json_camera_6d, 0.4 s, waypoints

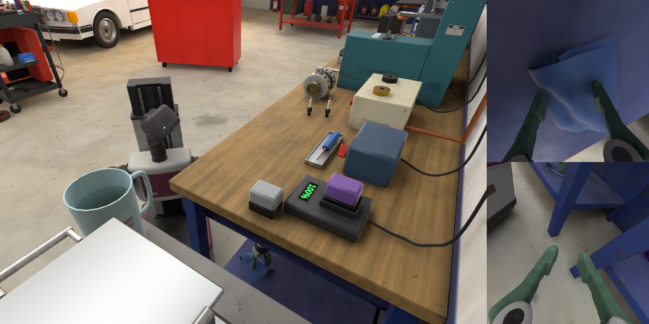R -411 613 1194, 85 34 41, 25 42 -87, 34. L 88 500 1405, -1 81 59, -89 26 -37, 75. Camera 1453, 0 -81 -59
{"right": {"position": [-0.411, 0.613, 1.194], "rotation": [0.469, -0.839, -0.275, 0.247, 0.424, -0.871], "gripper": 0.034}, "left": {"position": [0.088, 0.500, 1.405], "rotation": [0.448, 0.528, -0.722, -0.894, 0.256, -0.368], "gripper": 0.075}}

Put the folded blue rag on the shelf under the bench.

{"right": {"position": [-0.411, 0.613, 1.194], "rotation": [0.470, -0.839, -0.275, 0.247, 0.424, -0.871], "gripper": 0.034}, "left": {"position": [0.090, 0.493, 1.400], "rotation": [0.447, 0.528, -0.722, -0.894, 0.260, -0.364], "gripper": 0.075}}
